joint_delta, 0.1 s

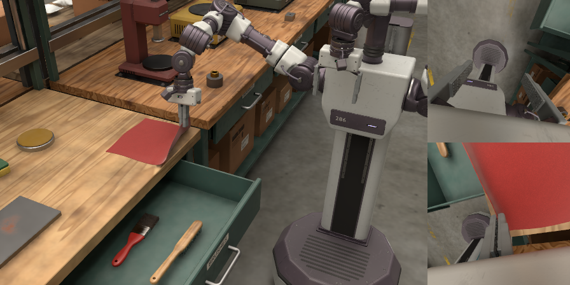R joints 1 117 1 103 -70 28 -69, 401 -516 934, 22 8 -97, 0 -100 -9, 2. L joints 160 2 -101 100 -60 67 -160, 305 -56 1121, 0 0 -100, 0 -100 0, 104. Torso joints 559. Camera 1564 181 1757, -75 -38 -55, -45 89 0

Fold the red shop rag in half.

R489530463410522592438499 L502500499499499502498500 T499
